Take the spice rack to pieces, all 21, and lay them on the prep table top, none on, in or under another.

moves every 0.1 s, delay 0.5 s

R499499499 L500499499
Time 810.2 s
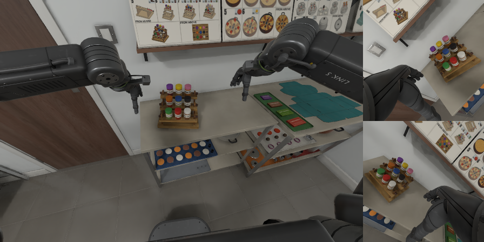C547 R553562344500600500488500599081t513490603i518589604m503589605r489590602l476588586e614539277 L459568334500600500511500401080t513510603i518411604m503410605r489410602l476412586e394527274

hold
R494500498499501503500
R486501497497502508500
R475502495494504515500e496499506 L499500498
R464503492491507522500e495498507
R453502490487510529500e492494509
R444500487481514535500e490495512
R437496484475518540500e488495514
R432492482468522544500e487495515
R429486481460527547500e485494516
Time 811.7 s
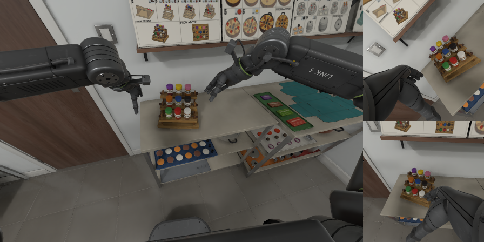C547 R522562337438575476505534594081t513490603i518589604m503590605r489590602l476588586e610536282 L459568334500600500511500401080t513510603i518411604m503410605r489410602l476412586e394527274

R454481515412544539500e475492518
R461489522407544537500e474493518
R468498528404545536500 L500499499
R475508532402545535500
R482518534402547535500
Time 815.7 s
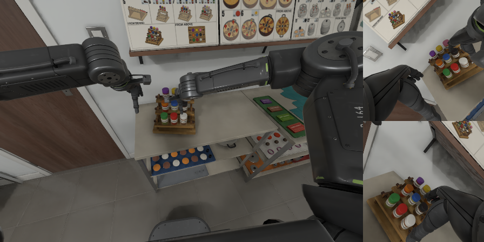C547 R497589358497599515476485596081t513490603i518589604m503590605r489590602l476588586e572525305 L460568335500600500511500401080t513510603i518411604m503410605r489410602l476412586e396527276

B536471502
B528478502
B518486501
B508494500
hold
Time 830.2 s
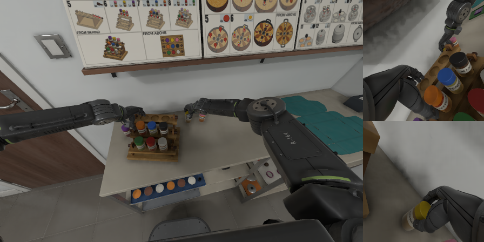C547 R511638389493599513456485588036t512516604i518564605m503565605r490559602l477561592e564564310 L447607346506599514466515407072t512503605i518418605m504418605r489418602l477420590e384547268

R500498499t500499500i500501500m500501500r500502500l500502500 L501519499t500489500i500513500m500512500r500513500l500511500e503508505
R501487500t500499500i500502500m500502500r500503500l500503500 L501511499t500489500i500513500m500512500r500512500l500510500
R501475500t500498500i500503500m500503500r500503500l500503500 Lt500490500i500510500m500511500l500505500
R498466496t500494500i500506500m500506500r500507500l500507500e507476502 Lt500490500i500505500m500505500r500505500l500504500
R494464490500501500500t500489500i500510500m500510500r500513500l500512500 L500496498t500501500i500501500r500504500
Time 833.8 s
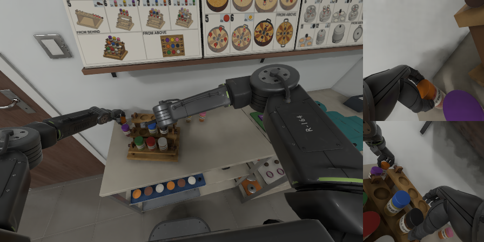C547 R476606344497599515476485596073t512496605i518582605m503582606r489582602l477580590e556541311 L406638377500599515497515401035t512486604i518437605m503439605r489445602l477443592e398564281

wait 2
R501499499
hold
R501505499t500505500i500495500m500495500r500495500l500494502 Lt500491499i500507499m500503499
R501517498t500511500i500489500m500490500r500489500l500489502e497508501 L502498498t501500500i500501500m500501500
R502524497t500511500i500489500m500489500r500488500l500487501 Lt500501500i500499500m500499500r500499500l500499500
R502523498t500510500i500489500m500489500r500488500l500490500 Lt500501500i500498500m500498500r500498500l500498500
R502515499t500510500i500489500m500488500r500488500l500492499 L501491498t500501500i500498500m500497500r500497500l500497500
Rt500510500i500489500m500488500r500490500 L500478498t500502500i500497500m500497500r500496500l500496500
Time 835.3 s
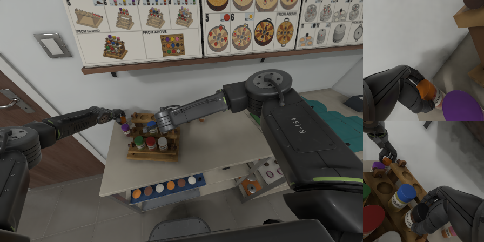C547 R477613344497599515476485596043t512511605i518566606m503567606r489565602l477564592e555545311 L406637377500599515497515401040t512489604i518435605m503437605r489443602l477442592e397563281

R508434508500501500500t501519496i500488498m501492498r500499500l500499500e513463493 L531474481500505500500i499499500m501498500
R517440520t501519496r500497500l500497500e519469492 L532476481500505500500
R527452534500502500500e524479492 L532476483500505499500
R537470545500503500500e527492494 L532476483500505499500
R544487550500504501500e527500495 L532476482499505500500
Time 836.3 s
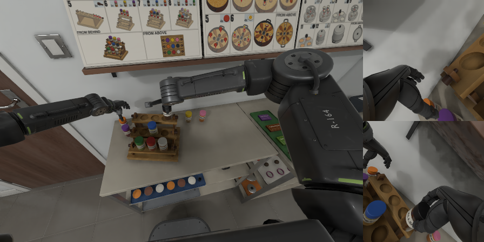C547 R484589354497599515478485596036t512514604i518562606m504563606r489555602l477556591e563532308 L422614368502599516488516402072t512503605i517418606m504418606r489419602l477418589e389550273

R540535544501504500500 L535492480499506499500
R539536544501504500500e495526505 L536495479499506499500e505496505
R539537544e490527505 L536498478500506499500e505498506
R535543539501503500500e486530505 L537499478500506500500e507498508
R528552530e482537505 L537500478500506500500e508500509
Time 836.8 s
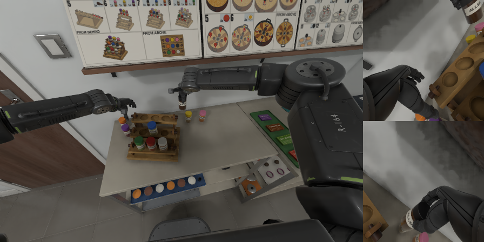C547 R502593375497599514482486597036t512514604i519562606m504563606r489555602l477556591e572537308 L435605360502599515481516403072t512503605i517418606m504418606r489419602l477418589e387546271

R517562519e478541503 L536503479500506500500
R507569508 L532508481500506500500
R501564502 L524509486
R499551499 L514507491
R498532499
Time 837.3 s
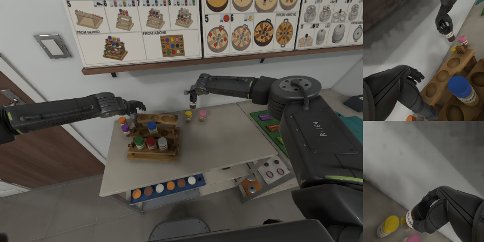C547 R518609394498599514487486598036t512514604i519562606m504563606r489555602l477556591e570548309 L449604352504599515473516405072t512503605i517418606m504418606r489419602l477418589e388545272

R498517498
R499506498
hold
Rt503518496
hold
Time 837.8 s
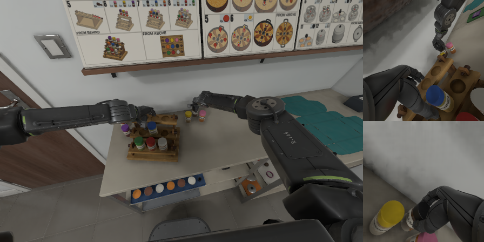C547 R523634399498599514488486598036t512514604i519562606m504563606r489555602l477556591e562565310 L461606345505599515466516407072t512503605i517418606m504418606r489419602l477418589e391546276

Rt502514498i499491498m500494499 L500502500t501498500i500502500m500502500r500502500l500502501
R499502498t500505500i500497500m500498500 L500511500t501492500i500508500m500508500r500508500l500507503
Rt499500500i500501500m500501500r500501500l500501500 L499522500t500489500i500511500m500511500r500511500l500511503
Rt500499500m500501500r500502500l500502500 L499524499t500489500i500511500m500511500r500511500l500511502
R499499498t500499500i500502500m500502500r500503500l500503500 L500520499t500489500i500510500m500512500r500512500l500511500
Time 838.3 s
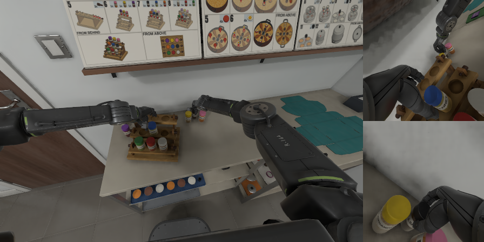C547 R522638400498599515488485598036t512514604i519562606m504563606r489555602l477556591e560568310 L462607345505599515466516407072t512503605i517418606m504418606r489419602l477418589e391547276

R499482497t500498500i500502500m500502500r500503500l500503500 L500511499t500490500i500511500m500512500r500512500l500510499
R497464493t500495500i500507500m500506500r500507500l500507500 Lt500490500i500507500m500506500r500505500l500503500
R489457482t501490500i500511500m500510500r500517500l500517500e521468502 Lt500502500i500501500m500505500r500505500l500504500
R481461469500499500500t501487500i499515499m500514499r500518501l500518499e523469500 L501497498t501495499i500504499m500501499l500503500
R475469460500498500500i499512499m500512499r500515500l500514497e520473499 L501483499t501489498i500508499m500503499
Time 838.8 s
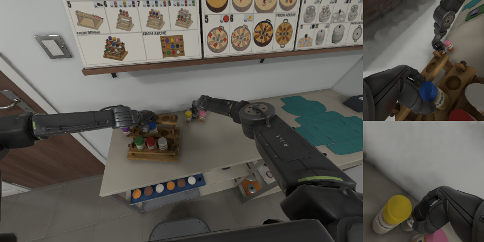C547 R522639400498599515488485598039t512512604i519564606m503564606r489556602l477557591e559568310 L461613345505599514466515407048t513491605i517430606m504430606r489430602l477431592e391550277

R473474455r500511499l500508497e517478498 L499467499t501484497i500509498
R472475454499497500500i500502500m500503500r500506499e513480498 L486460490500501500500t501488498i500507499
R472474454 L470464478t501486498i500510499m500505499r500503500l500503500
R472473454499497500500 L455473468t501485497i500511498e466484453
R472474453 L447483462t501483497i499513498m500506499
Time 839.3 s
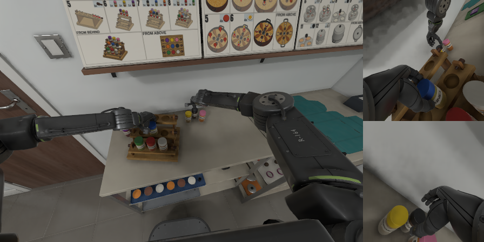C547 R518626394498599515488484598064t512501605i518578606m503577606r489574603l477577591e566559310 L461614345505599514466515407037t513487605i517436606m504438606r489441602l477439592e391552277

R472475452500497500500e500482499 L445493461500501500500t501481496
R472476452 L447503463
R472476454499497500500 L451519465499501500500t502481496m500505498
R473476455 L456533468
R473481455499497500500 L461543471499501500500
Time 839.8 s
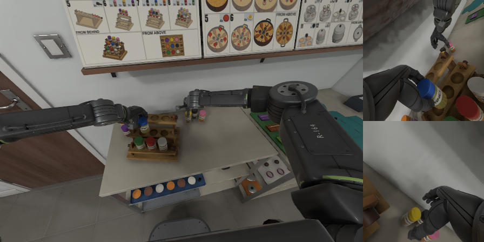C547 R506615376497599515484484598072t513497604i518582605m503582605r489582602l477582589e572550309 L451601339505599515466516407035t513486604i518436606m504439605r489444602l477442592e384544268

R472487454e483490503 L465547474
R472499453499497500500e480495504 L467548475
R472510453e472495505 L467549474
R473520454499498500500e467496505 L470550476
R473525457500498500500e460494504 L473549479
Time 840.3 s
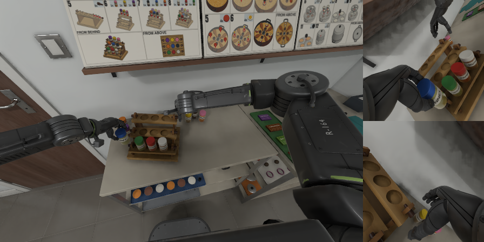C547 R495605357497599516481484597072t513497604i518582605m503582605r489582602l477582589e572544309 L431607325506599515465516408035t513486604i517436606m503439605r489444602l477443592e373548244

R475530462500498500500e458499503 L482541485
R477532468500498500500 L491531491
R485524479 L498517496
L501508498
R499504496
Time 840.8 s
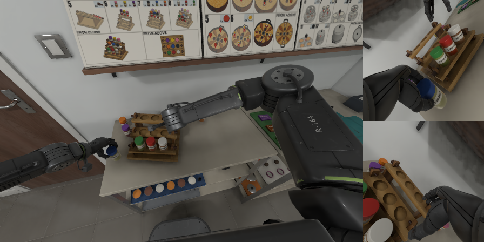C547 R483607339496599515478485596072t513497604i518582605m503582605r489582602l477582589e563541311 L417628315506599514464516408035t513485604i517436606m503439605r489444602l477443592e370554231

hold
L501499499500501500500
hold
hold
hold
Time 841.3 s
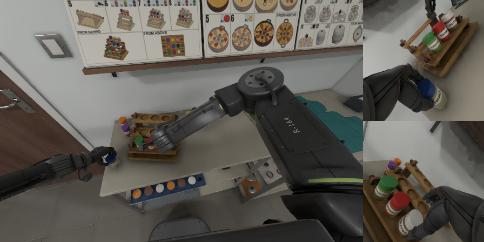C547 R476617329496599515476484596072t513497604i518582605m503582605r489582602l477582589e550543311 L413638312506599514464515408035t513485604i517436606m503439605r489444602l477443592e371557231

Lt501482496
R501506498t500506500i500494500m500495500r500495500l500495502 Lt500491499i500506499m500503500
R502518498t500511500i500489500m500489500r500489500l500490503 L501500500t501500500i500501500m500501500
R502525498t500512500i500488500m500488500r500488500l500490502 Lt500501500i500499500m500499500r500499500l500499500
R502523498t500511500i500488500m500488500r500488500l500490501 Lt500501500i500498500m500498500r500498500l500498500
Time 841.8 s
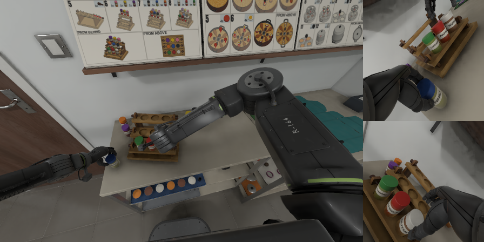C547 R475617329496599515476485596072t513497604i518582605m503582605r489582602l477582589e550543312 L413638312506599514463515408035t513485604i517436606m503439605r489444602l477443592e371557231

R502516499t500511500i500488500m500488500r500488500l500489500 L500494499t500501500i500498500m500497500r500497500l500497500
Rt500511500i500493500m500489500r500490500l500495500 L500483498t500502500i500497500m500497500r500496500l500496500
Ri500495500m500495500r500495500l500495500 L500472498t500507500i500493500m500491500r500488500l500487500
Rt500502499i500498499m500500499r500496500l500496500 L502465499t500512500i500488500m500486500r500485501l500484500
R501488499t501509498i499494498m500498498e499489499 L507464502t500513500i500487500m500485500r500481500l500484498
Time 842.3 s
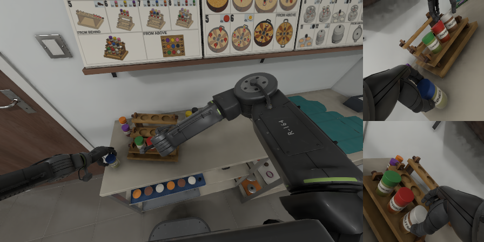C547 R476623328496599515476485596050t513508605i518570605m503571605r489571602l477572592e549547312 L413638312506599514463515408038t513488605i517435606m503438606r489444602l477442592e371557231

R502465499t501516497i499490498m500495498e504472498 L513467505500500500500i500491499r500486499l501491498
R503444501500500500500t501517497 L521472509l501494497
R505435503t501518496i500490498m500494499r500498500l500498500e515456494 L527479512500499500500
R515442511i500489498m501493499l500497500e520452490 L532485514
R528454523500501500500e531460489 L534488516l499497499
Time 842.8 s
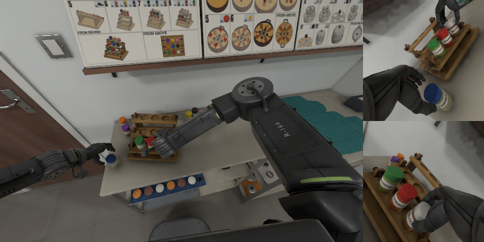C547 R476626329496599515476485596038t513513605i518563605m503564605r489559602l477562592e549550312 L413629312506599514463515408058t513496605i518424606m503426606r489429603l476426592e370555228

R540467535500502500500e540470488 L534490516
R546475542e547488490 L533490516501499500500
R548480545500502500500e547497490 L532489516
R549481545500503500500e544500489 L531488516
R550487545e539502489 L531489516500499500500
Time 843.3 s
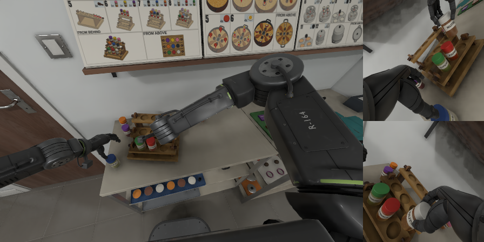C547 R478605331496599515476485596035t513515604i518562605m503564605r489557602l477558592e553535310 L422620317506599514464515408072t513503605i518418605m503419606r489418602l478421590e370553231

R551496544500503500500e534505490 L531491516
R551505544 L531498514
R550512544501503500500 L528506513
R549515544501503500500 L522510509
R548515544e513514498 L513507505
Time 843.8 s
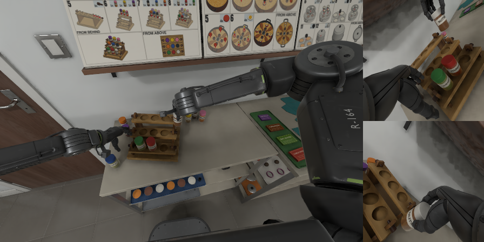C547 R496595348497599514479485597035t513515604i518562605m504564605r489557602l477558592e571528305 L435616324505599514465515408072t513503605i518418605m503419606r489418602l476418589e373552245

R548516544501503499500
R549516542 L501501499
R549517541501503500500
R550517540
R550518541501503500500
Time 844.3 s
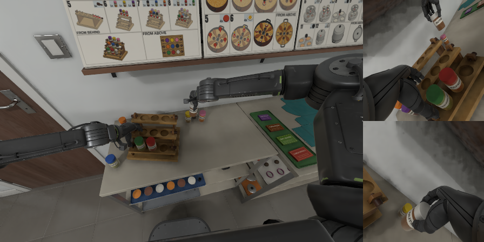C547 R517598367497599514483485597035t513515604i518562605m504564605r489557602l477558592e583532302 L446617329505599514466515407072t513503605i518418605m503419606r489418602l476418589e378552258

R549521542
R540530536501502500500t500517496m500493498r501497499
R527543525
R516556513501501500500e485545509
R508564505e483546507
